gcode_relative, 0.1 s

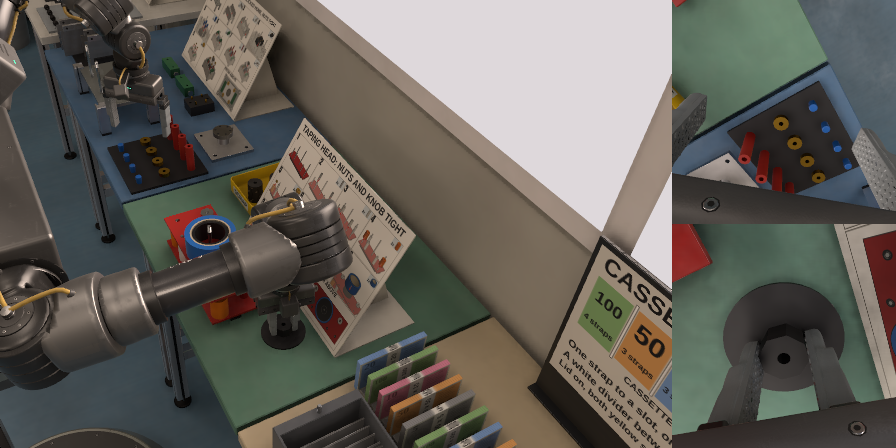R 494 -133 20, 0 0 -100, 99 -17 0, 32. L 384 352 232, 0 0 -100, -72 69 0, 110. Camera 105 -903 1064, 40 63 -66, 87 -49 6

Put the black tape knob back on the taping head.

T1 G91 G1 X0.2 Y0.1 Z15.8 A0.1 B0.0 C1.0 S0.0
